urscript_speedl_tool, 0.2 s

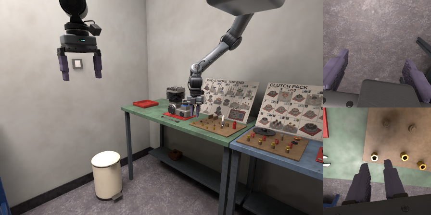R 208 328 1060, 0 100 0, 87 0 -48, 25. L -258 41 578, 0 100 0, 70 0 71, 94. Base. Camera 403, 0 25 97, 100 1 0

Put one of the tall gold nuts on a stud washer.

speedl(in_tool([0.011, -0.015, 0.139, 0.00, 0.00, -0.07]), a=5) # right
rq_move(187) # right
speedl(in_tool([0.000, 0.000, 0.000, 0.00, 0.00, 0.00]), a=5) # left
rq_move(0) # left
set_base([0.000, 0.000, 0.00])
